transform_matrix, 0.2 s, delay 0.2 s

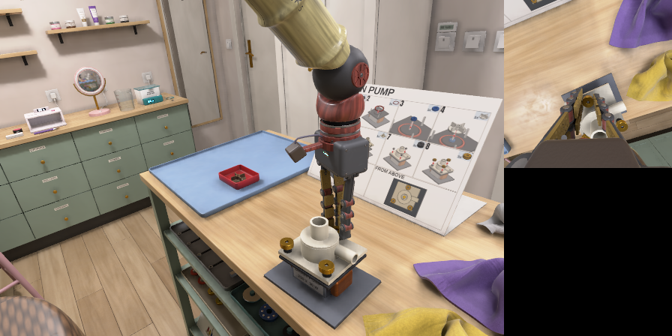R 627 -71 99, 1 0 -100, -36 -93 0, 22. Camera 209 -385 466, 54 73 -42, 77 -63 -11
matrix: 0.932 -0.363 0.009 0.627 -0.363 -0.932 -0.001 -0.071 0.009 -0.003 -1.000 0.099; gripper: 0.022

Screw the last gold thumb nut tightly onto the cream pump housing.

matrix: 0.759 -0.651 0.008 0.627 -0.651 -0.759 -0.002 -0.072 0.007 -0.004 -1.000 0.099; gripper: 0.016
